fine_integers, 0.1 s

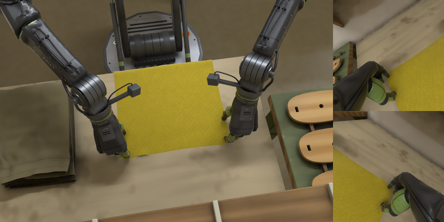R 641 -140 19, -14 16 -98, 99 9 -13, 28, tips 15 18 124, 15 77 126, 7 44 74, -10 40 66, -22 39 60. L 638 149 19, -14 -17 -98, -99 8 13, 27, tips 15 -17 124, 15 -76 126, 7 -43 75, -10 -40 66, -21 -40 59. Base. Camera 923 -66 931, -37 6 -93, 14 99 0
64052,-14015,1885,-19873,-21515,-337,2758,1476,1758,12421,1461,7654,12556,658,4378,7393,-1026,3976,6606,-2151,3883,5997,63791,14924,1884,19912,-21382,334,2739,1498,-1736,12441,1504,-7607,12575,666,-4343,7471,-984,-4015,6645,-2100,-3960,5912,0,0,0

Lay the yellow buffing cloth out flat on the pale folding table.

64006,-14048,1514,-19861,-21469,-238,2930,1483,1749,12422,1424,7944,12533,655,4379,7402,-1034,3986,6600,-2135,3882,6008,63772,14940,1552,19896,-21367,238,2927,1506,-1727,12442,1504,-8007,12575,664,-4341,7477,-984,-4018,6658,-2089,-3960,5915,-13,1,0
